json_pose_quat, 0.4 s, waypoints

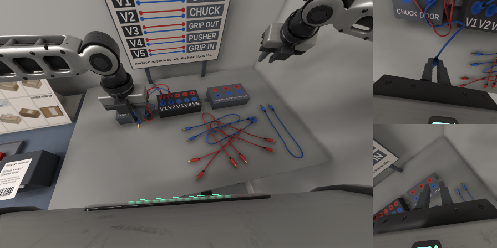R 510 -302 228, 55 -15 -82, -26 -97 0, 24. L 357 144 123, -3 0 -100, 4 -100 0, 12. Base. Head -3 57. Camera 110 -4 462, 54 -3 -84, -6 -100 0
{"right": {"position": [0.510, -0.302, 0.228], "rotation": [0.040, 0.946, -0.125, 0.297], "gripper": 0.024}, "left": {"position": [0.357, 0.144, 0.123], "rotation": [0.001, 1.000, 0.020, -0.016], "gripper": 0.012}, "base": [0.000, 0.000, 0.000], "head": [-0.059, 1.001]}

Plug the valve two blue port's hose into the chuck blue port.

{"right": {"position": [0.509, -0.302, 0.227]}, "left": {"position": [0.401, 0.198, 0.141], "rotation": [-0.012, 0.973, 0.045, 0.226], "gripper": 0.000}, "head": [-0.057, 0.998]}
